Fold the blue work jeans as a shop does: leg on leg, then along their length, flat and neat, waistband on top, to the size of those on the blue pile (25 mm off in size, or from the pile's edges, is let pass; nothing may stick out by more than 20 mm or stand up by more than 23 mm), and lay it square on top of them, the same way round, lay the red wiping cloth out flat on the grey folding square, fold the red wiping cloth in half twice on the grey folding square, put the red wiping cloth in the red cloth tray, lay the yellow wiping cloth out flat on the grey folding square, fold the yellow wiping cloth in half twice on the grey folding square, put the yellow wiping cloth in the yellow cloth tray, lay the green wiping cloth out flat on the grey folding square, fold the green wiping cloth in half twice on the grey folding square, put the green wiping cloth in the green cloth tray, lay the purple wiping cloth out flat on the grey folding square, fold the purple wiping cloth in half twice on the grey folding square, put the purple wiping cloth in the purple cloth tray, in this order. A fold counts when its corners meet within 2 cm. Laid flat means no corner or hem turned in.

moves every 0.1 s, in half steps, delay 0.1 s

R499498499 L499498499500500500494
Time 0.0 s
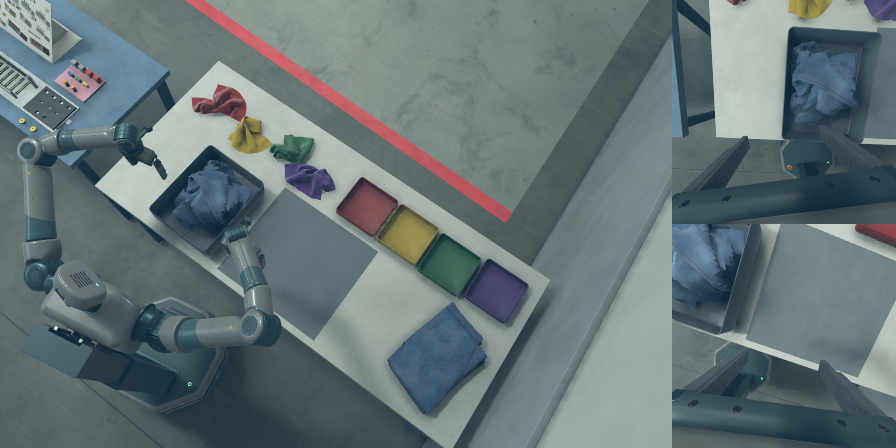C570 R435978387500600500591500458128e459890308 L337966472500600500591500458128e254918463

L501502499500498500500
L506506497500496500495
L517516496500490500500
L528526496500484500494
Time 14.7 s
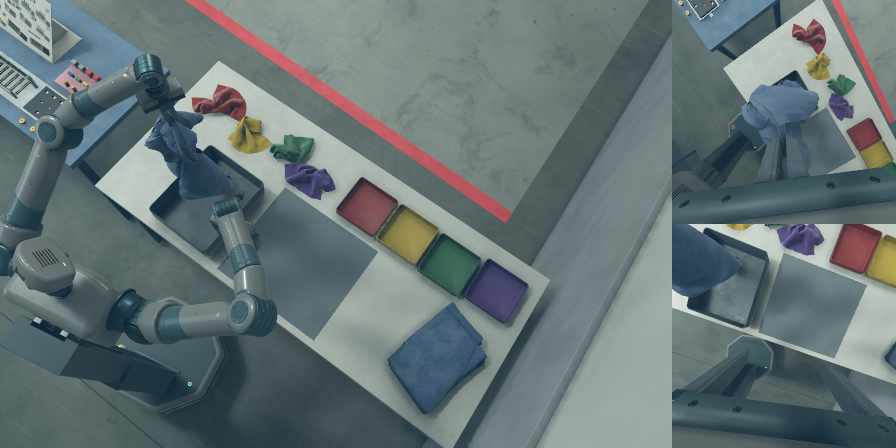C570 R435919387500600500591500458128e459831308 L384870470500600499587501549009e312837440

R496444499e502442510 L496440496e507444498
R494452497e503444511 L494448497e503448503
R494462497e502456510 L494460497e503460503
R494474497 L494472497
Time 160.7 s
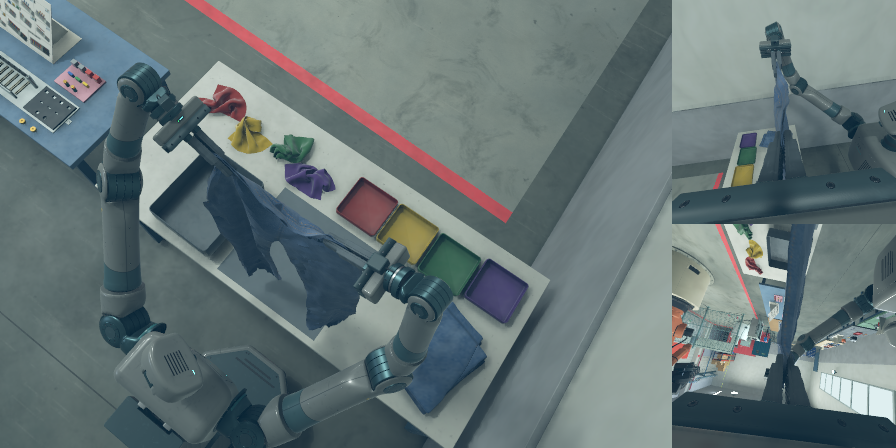C570 R505774342426538556441506419005e545827275 L450774381569553451442500419005e371813391

hold
hold
hold
hold
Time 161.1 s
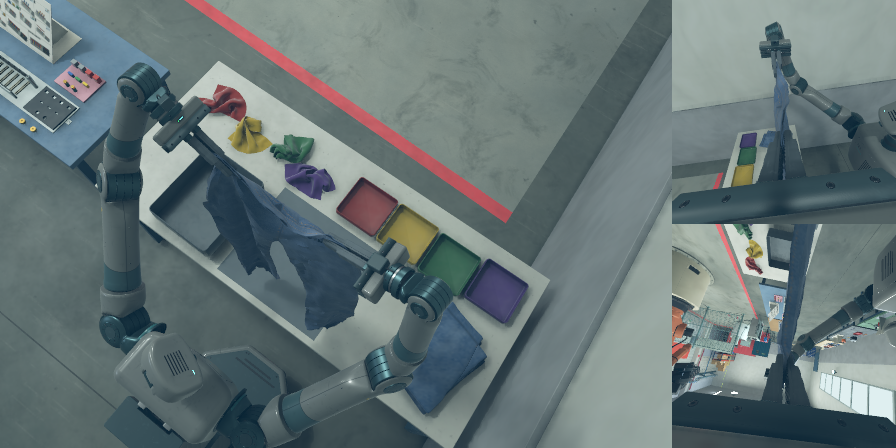C570 R505774342426538556441506419005e545827275 L450774381569553451442500419005e371813391

hold
hold
hold
hold
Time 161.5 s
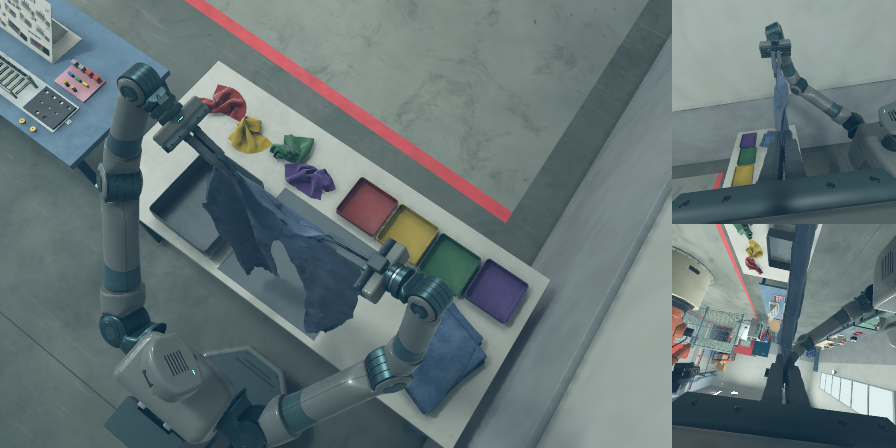C570 R505774342426538556441506419005e545827275 L450774381569553451442500419005e371813391

hold
hold
hold
hold
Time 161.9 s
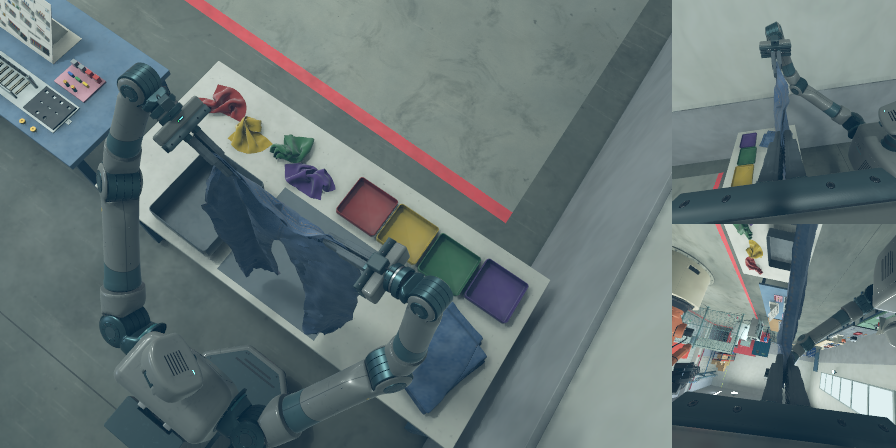C570 R505774342426538556441506419005e545827275 L450774381569553451442500419005e371813391

hold
hold
hold
hold
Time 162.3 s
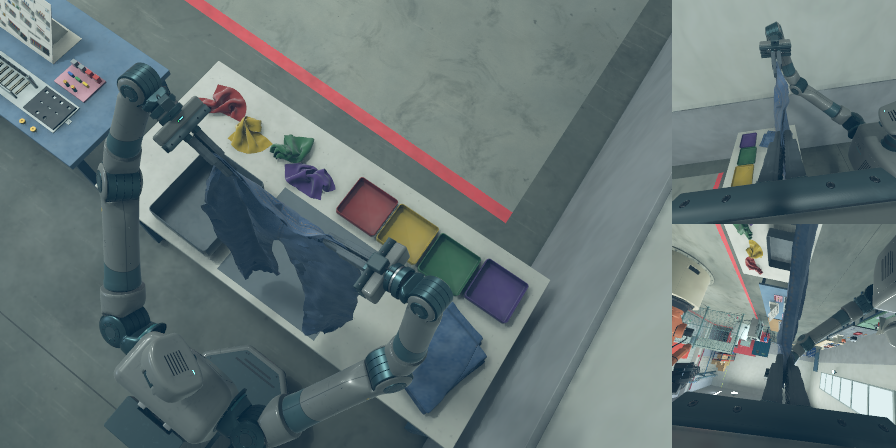C570 R505774342426538556441506419005e545827275 L450774381569553451442500419005e371813391

hold
hold
hold
hold
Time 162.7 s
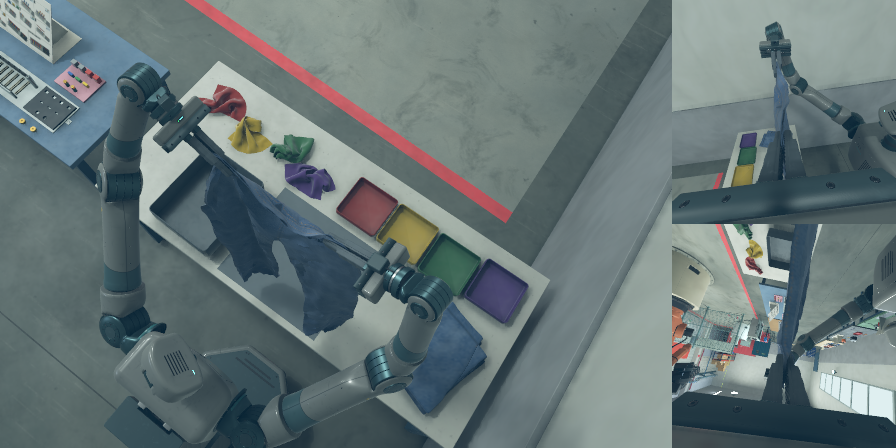C570 R505774342426538556441506419005e545827275 L450774381569553451442500419005e371813391

hold
hold
hold
hold
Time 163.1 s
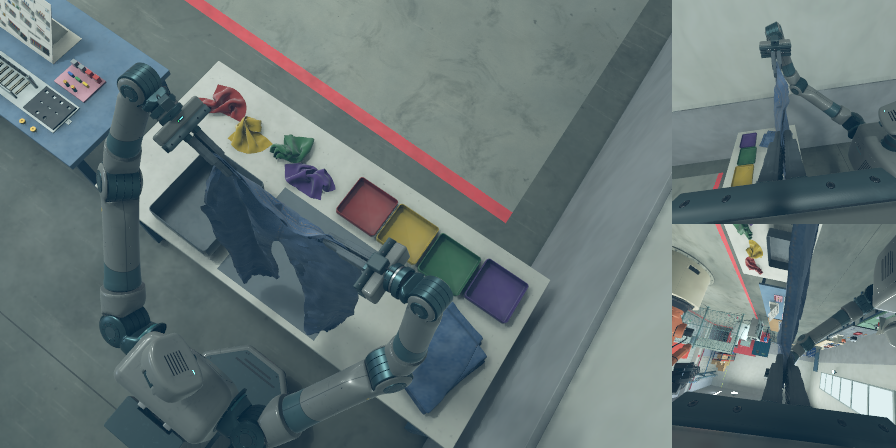C570 R505774342426538556441506419005e545827275 L450774381569553451442500419005e371813391

hold
hold
hold
hold
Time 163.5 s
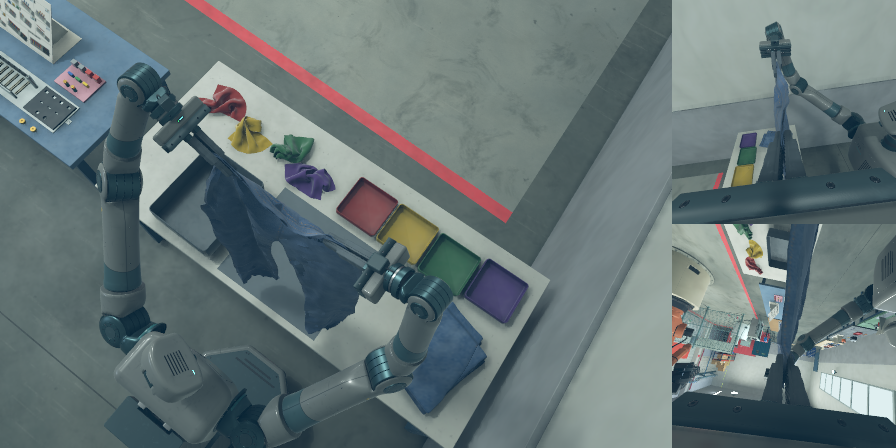C570 R505774342426538556441506419005e545827275 L450774381569553451442500419005e371813391

hold
hold
hold
hold
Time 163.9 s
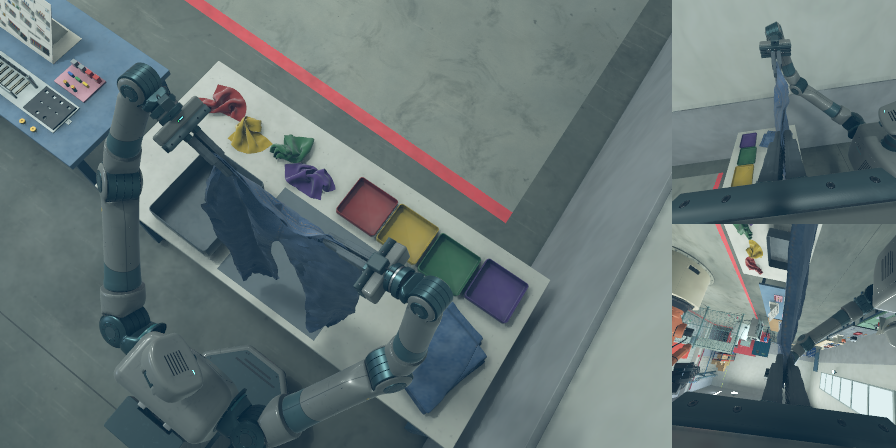C570 R505774342426538556441506419005e545827275 L450774381569553451442500419005e371813391

hold
hold
hold
hold
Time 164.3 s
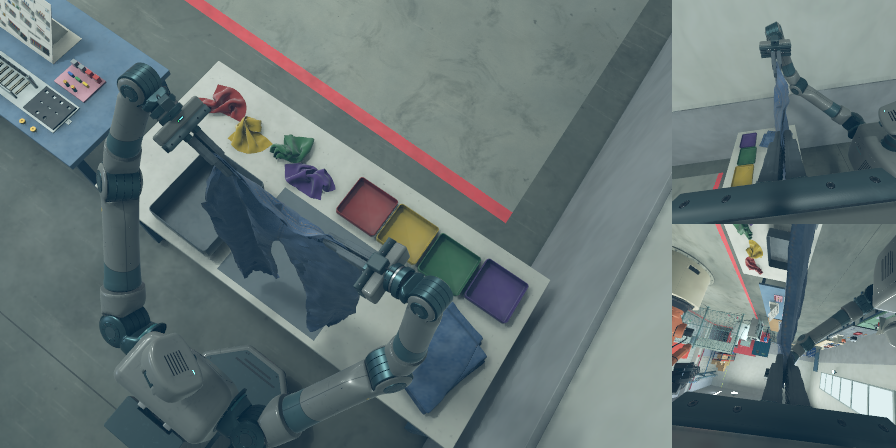C570 R505774342426538556441506419005e545827275 L450774381569553451442500419005e371813391

hold
hold
hold
hold
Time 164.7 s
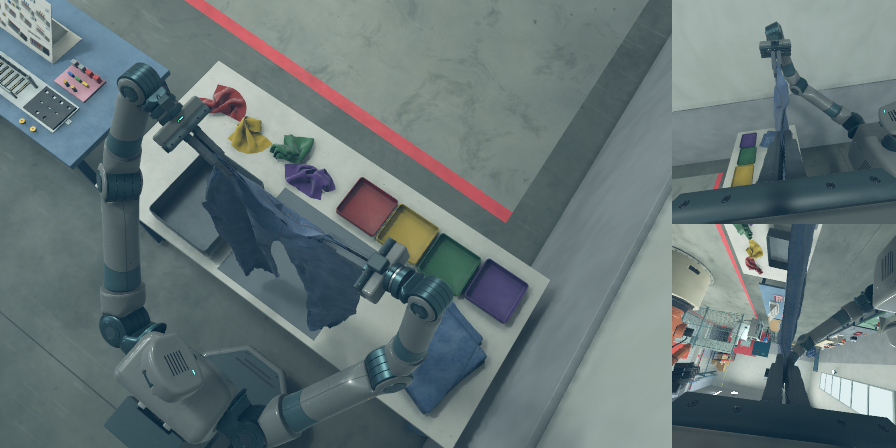C570 R505774342426538556441506419005e545827275 L450774381569553451442500419005e371813391

hold
hold
hold
hold
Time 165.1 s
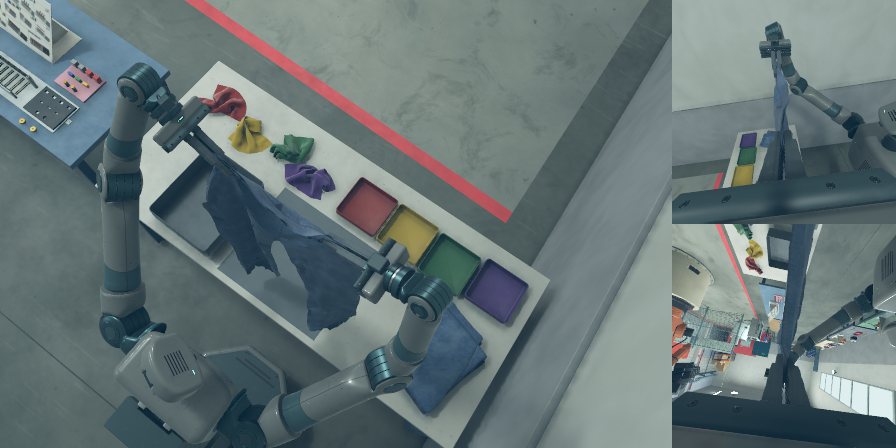C570 R505774342426538556441506419005e545827275 L450774381569553451442500419005e371813391

hold
hold
hold
hold
